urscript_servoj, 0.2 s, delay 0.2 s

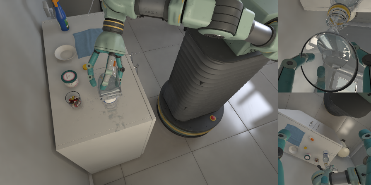R joints 160 4 -127 51 -95 164 56, 376 -79 1335, 0 0 -100, 0 100 0, 142, tips 0 -82 147, 71 41 147, -71 41 147. L joints 118 -1 -128 50 -127 110 -148, 699 174 1058, 38 63 -68, -76 -20 -62, 62, tips 0 60 151, 19 -22 149, -19 -21 149. Torso joints 255. Camera 725 486 1508, -22 -47 -86, -94 33 6
servoj([2.7869, 0.0732, -2.2204, 0.8850, -1.6663, 2.8595, 0.9771]) # right
rq_move(0) # right
set_thumb([0.000, -0.082, 0.147]) # right
set_index([0.071, 0.041, 0.147]) # right
set_middle([-0.071, 0.041, 0.147]) # right
servoj([2.0538, -0.0262, -2.2305, 0.8693, -2.2151, 1.9201, -2.5910]) # left
rq_move(143) # left
set_thumb([0.000, 0.060, 0.151]) # left
set_index([0.019, -0.022, 0.149]) # left
set_middle([-0.019, -0.021, 0.149]) # left
set_torso([0.255])

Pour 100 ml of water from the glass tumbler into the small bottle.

servoj([2.7872, 0.0740, -2.2191, 0.8862, -1.6660, 2.8587, 0.9789]) # right
servoj([2.0543, -0.0421, -2.2497, 0.8614, -2.2219, 1.9304, -2.6043]) # left
rq_move(169) # left
set_thumb([0.000, 0.025, 0.149]) # left
set_index([0.010, -0.001, 0.143]) # left
set_middle([-0.010, 0.001, 0.142]) # left
